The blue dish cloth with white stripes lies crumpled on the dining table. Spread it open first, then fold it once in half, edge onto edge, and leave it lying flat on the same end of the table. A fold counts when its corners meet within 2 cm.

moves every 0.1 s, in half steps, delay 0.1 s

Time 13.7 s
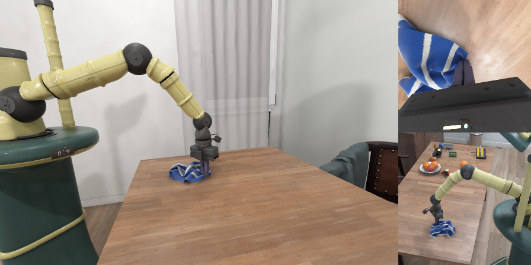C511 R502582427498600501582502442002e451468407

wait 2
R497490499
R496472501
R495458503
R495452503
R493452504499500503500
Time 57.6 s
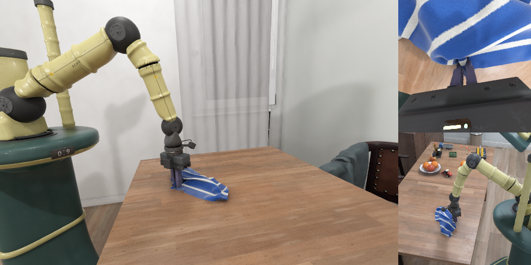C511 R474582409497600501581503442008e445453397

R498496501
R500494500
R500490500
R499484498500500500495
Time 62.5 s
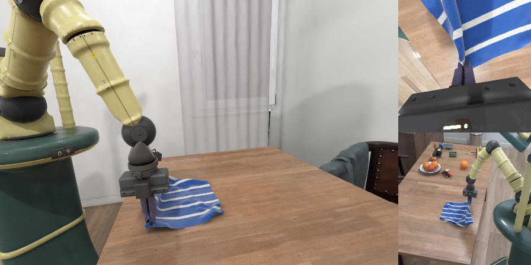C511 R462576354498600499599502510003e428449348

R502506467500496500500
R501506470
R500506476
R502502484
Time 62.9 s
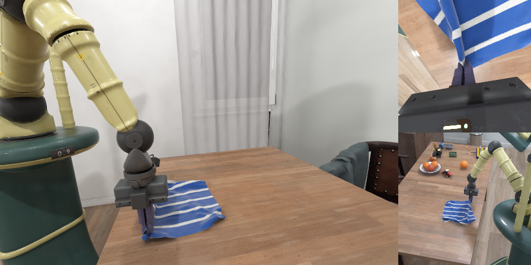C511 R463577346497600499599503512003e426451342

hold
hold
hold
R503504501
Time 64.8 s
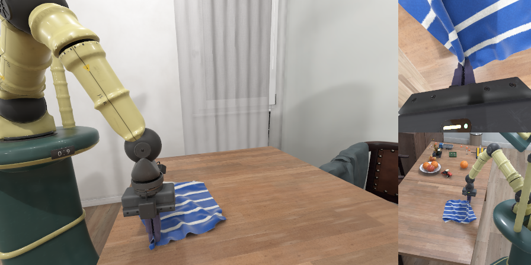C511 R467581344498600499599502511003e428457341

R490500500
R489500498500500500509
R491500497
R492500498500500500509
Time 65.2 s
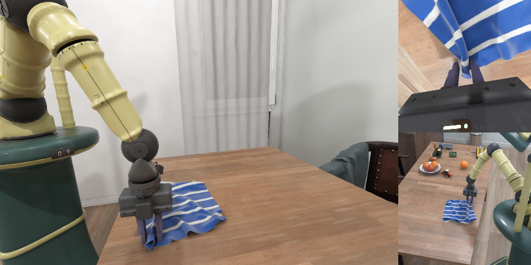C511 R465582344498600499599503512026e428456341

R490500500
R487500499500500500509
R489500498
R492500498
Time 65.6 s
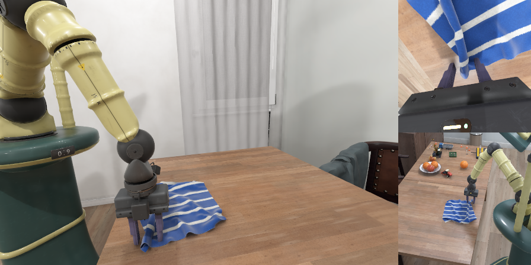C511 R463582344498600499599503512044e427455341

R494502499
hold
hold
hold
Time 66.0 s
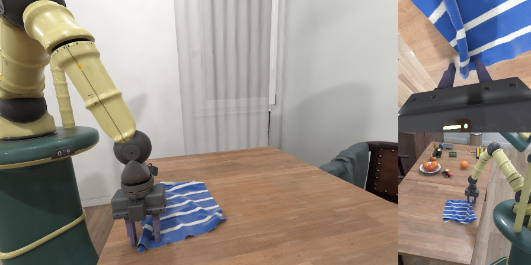C511 R462582344498600499599502512044e427455341

R500480500500500500504
R499458503500502500508
R499446506500506500500
R498444511501512502509
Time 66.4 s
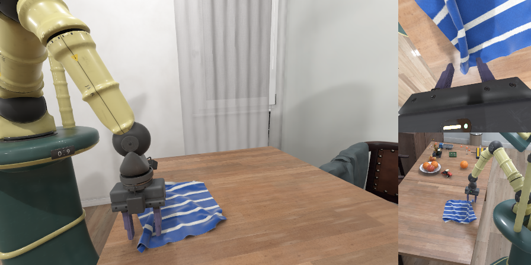C511 R461576344498600499599502511052e425452341

R496440522501518502500
R492438534500520500510
R489436541500522500500
R488436539501524502509
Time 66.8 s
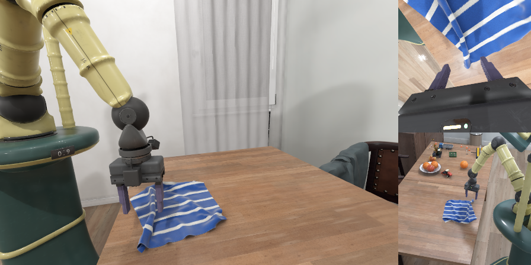C511 R461565349497600499600503500071e420441345

R489438537501526502500
R489440537500530500509
R488442535500530500500
R488444535500530500508
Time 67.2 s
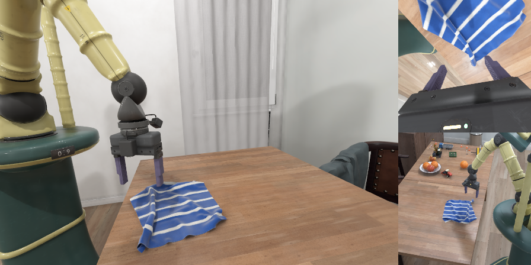C511 R459550358497600500597503477089e414430354

R488448532501530502500
R488452532501528502507
R487456531500526500500
R487458528500524500506
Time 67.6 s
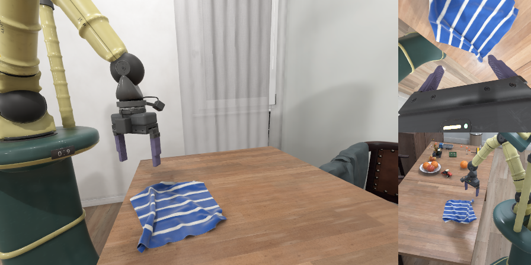C511 R457539366497600501590503456104e408422362

R487464523500522500500
R489472520500518500500
R493484512501510502500
R498494504501504502500
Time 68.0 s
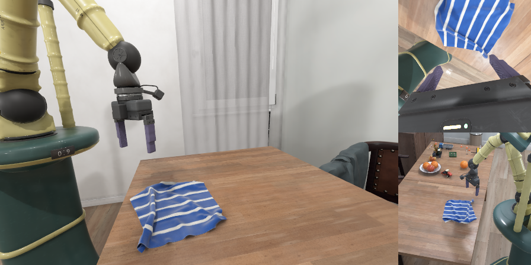C511 R455532370497600501582503443110e403416368

hold
hold
R511506517500498500492
R521512531500496500482
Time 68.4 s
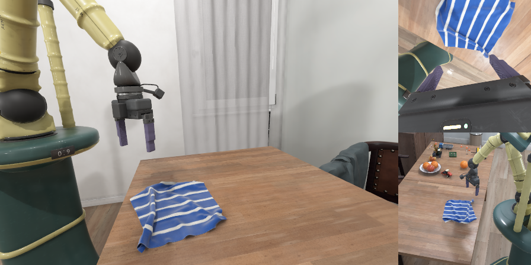C511 R455531371497600501581503442109e402416369

R530518540500494500500
R530520540500494500488
R531522542500494500500
R534524547499494498488
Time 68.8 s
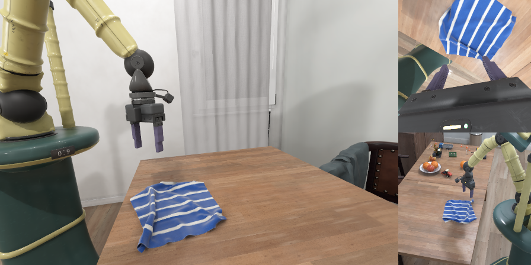C511 R461535379496600501584504446080e409419371

R535528549499492498500
R535532549500492500486
R535536549502494499500
R535540549502492499487
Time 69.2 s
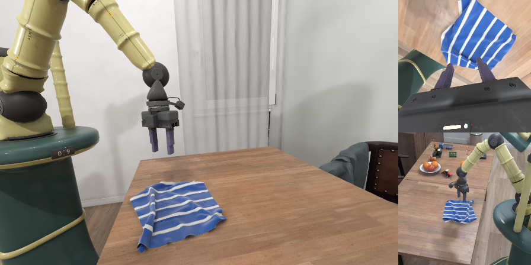C511 R469542390496600501587503450054e419425375

R535542549500492500500
R536542546500492500488
R535542544499492498500
R532544544499492498492
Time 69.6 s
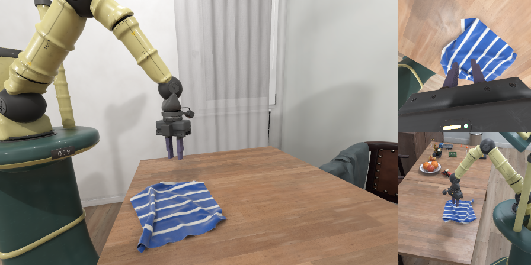C511 R477552400496600501589504455029e429433380

R528546541502490499500
R526546535502488499492
R525548534500486500500
R522548533500488500495
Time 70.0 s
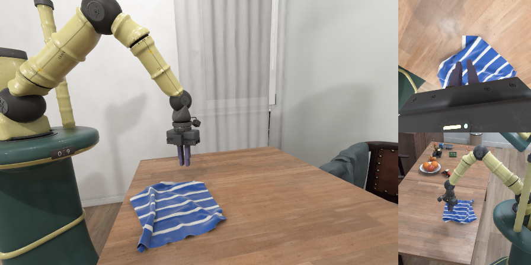C511 R483560407497600501592503462013e438443385

R520548530500490500500
R518544526499490498495
R516542523501490497500
R515536519502492499500
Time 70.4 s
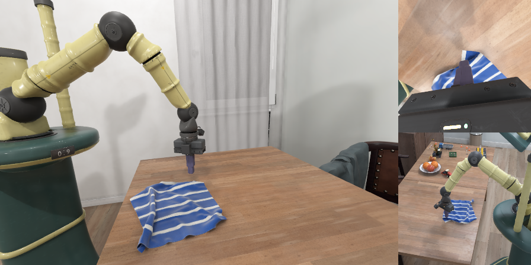C511 R488572414497600500596503471000e445453390

R508522509
R502506503500498500500
hold
hold
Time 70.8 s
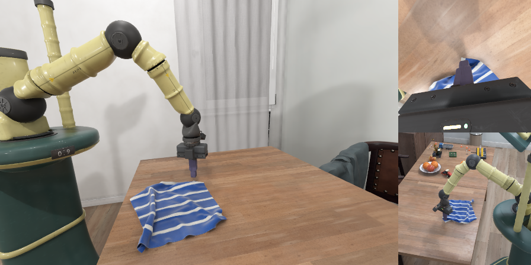C511 R489576416496600500596504474000e447458391

R500500500
R500504500
R501508502
R501510502
R498512501
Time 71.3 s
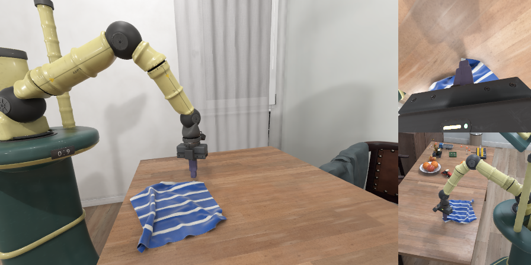C511 R490577416497600500596503474000e448459391

R498512501
R500510500
R500510500
R500510500
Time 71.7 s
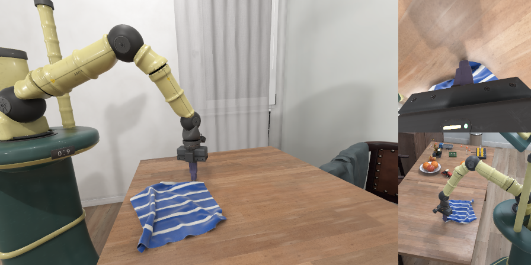C511 R490580416497600500596503474000e449460392

R500510500
R500510500
R499512498
R500512500
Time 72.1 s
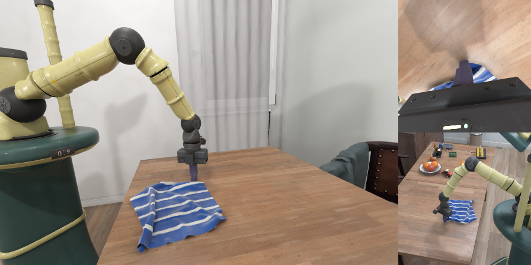C511 R490582416497600500596503474000e449462392

R500500500
hold
hold
hold
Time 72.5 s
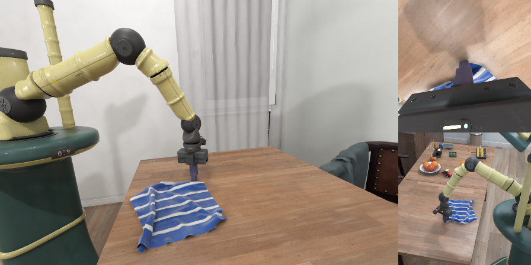C511 R490582416496600500596503474000e449462392

hold
hold
hold
R503500505
R507502510
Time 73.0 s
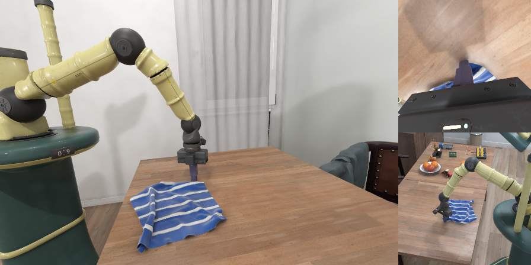C511 R490582416497600500596503474000e449462392

R506502513
R507502514
R510502515
R510502515
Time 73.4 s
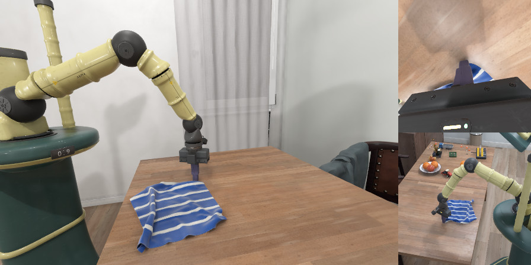C511 R491582419497600500596503474000e450463394

R510502515
R510502518
R510502518
R511502517
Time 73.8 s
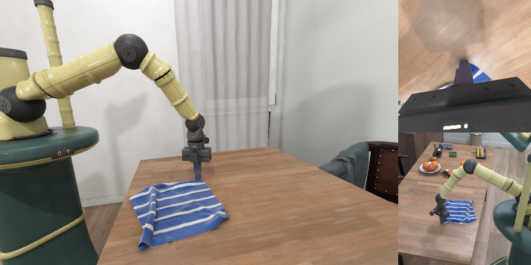C511 R494582422497600500596503474000e451465395

R511502517
R512502518
R514502517
R516502516
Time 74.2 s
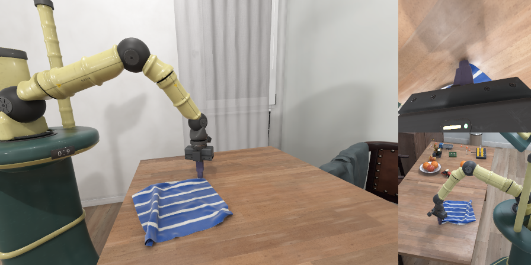C511 R496582426497600500596503474000e451467398

R515502514
R515502514
R513502513
R513502513
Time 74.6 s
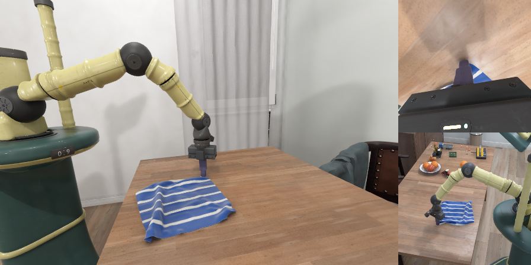C511 R500582428497600500596503474000e452470399

R514502510
R513504508
R513502508
R510502508
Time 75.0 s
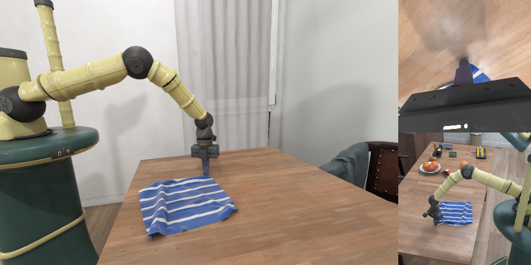C511 R502582430496600500596503474000e453472401

hold
hold
hold
R501504504500506500500
R503502508500512500500
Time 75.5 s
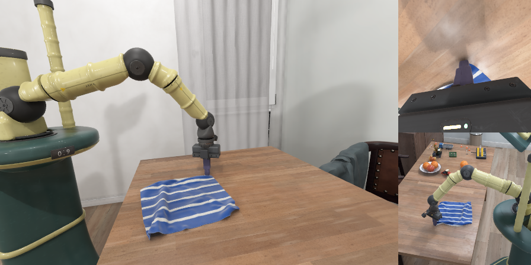C511 R504582431497600500596503474000e453473401

R503502512500516500500
R505504514500518500500
R506504515500520500500
R507502517500522500500
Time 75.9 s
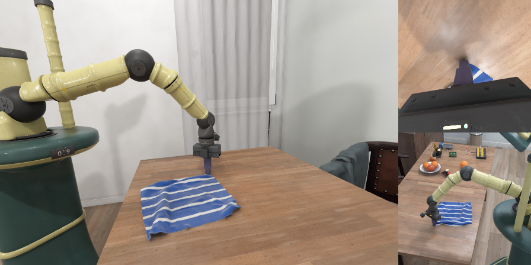C511 R505582433497600500593503463000e453474404

R508502519500524500500
R507502517500526500500
R507502517500526500500
R506502520502526499500
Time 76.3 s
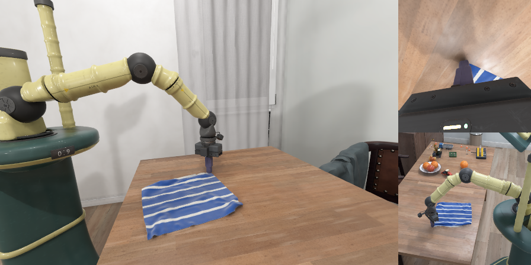C511 R506582436497600501586503449000e453476408

R508502519502526499500
R507504517500526500500
R507504517500524500500
R507502517500524500500
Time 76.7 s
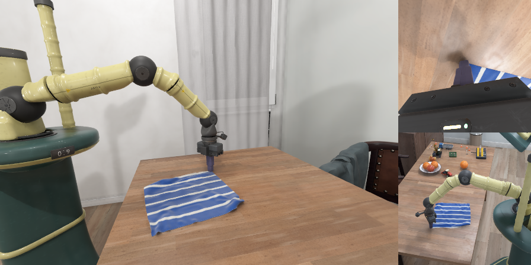C511 R508582440497600502575503434000e453477412

R507502517500522500500
R507504517500522500500
R506502515500520500500
R503502512500516500500
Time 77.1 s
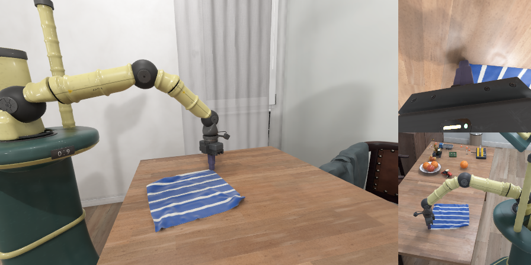C511 R510582444498600502563503422000e453480415

R503504508500512500500
hold
hold
R500482500
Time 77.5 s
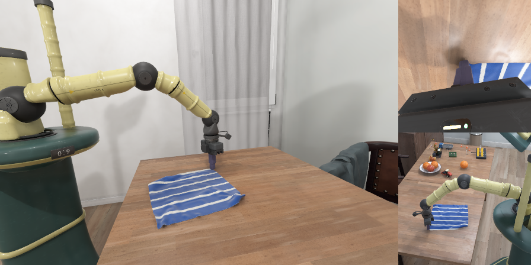C511 R511582445498600502554503416000e452481417

R497464499502502499514
R494458495502510499508
R489464491500518500510
R483468485500524500500
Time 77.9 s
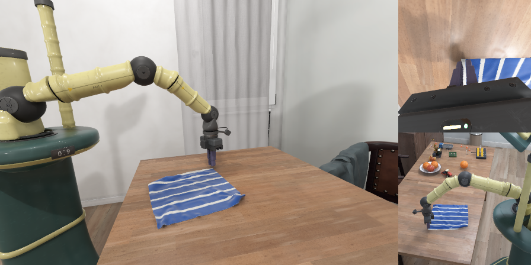C511 R511576445498600502551503414006e451475416

R474468484500528500509
R467468476500530500500
R458470473501532502506
R450472469501534502500
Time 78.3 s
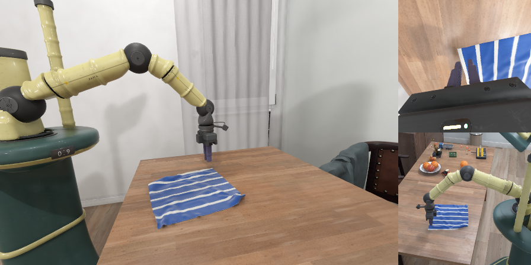C511 R506570441499600503533503406016e448464415

R444474468500534500506
R441476467500534500500
R440480466498534501506
R443486466498534501500
